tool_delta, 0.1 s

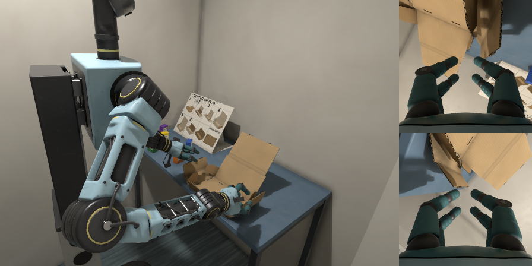R 184 524 672, 65 39 66, -20 -75 64, 18, tips 19 -18 131, 19 17 131, -19 17 131, -19 -17 131. L 2 524 964, 82 48 31, -53 42 74, 26, tips 19 22 131, 19 -21 130, -19 -21 130, -19 21 130. Base. Camera 1457, 2 39 92, 100 -6 0

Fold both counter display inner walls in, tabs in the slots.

R494509517502527502486t500509497i500487495m500486495r500513495 L491492524504532501504t500501500i500498501m500497501r500503501 B500500500
